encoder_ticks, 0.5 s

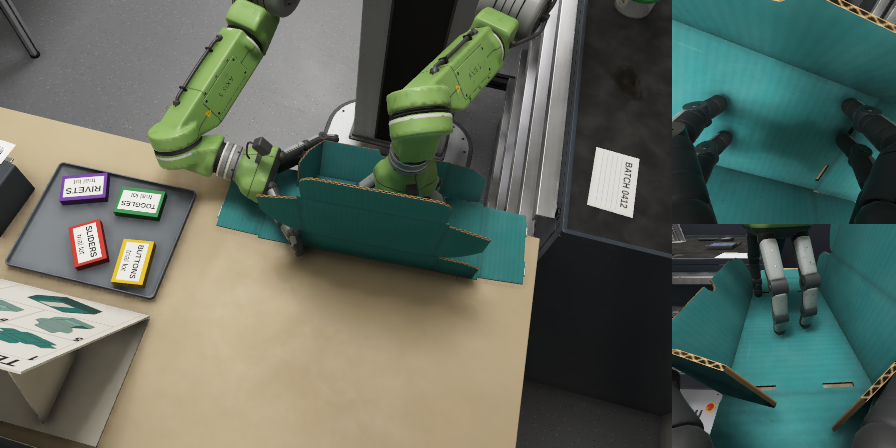R joints 14 6 36 35 116 -126 26, 503 -61 31, -3 97 -26, 100 4 1, 126, tips 19 -101 127, 18 111 120, -18 102 130, -18 -102 129. L joints -19 -9 59 54 48 -131 -1, 490 59 17, 1 0 -100, -39 92 -1, 100, tips 19 58 146, 18 -58 147, -18 -58 146, -18 60 146. Torso joints 707. Base. Camera 965 71 841, -45 -11 -88, -27 96 2
2204,2115,2457,2441,3368,612,2346,126,19,-101,127,18,111,120,-18,102,130,-18,-102,129,1837,1943,2723,2667,2592,557,2039,100,19,58,146,18,-58,147,-18,-58,146,-18,60,146,707,0,0,2048

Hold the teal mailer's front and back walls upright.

2198,2146,2435,2419,3366,603,2337,126,19,-100,128,18,103,127,-18,102,128,-18,-84,141,1836,1948,2708,2665,2585,569,2028,100,19,58,146,18,-58,147,-18,-58,146,-18,46,148,706,0,0,2048
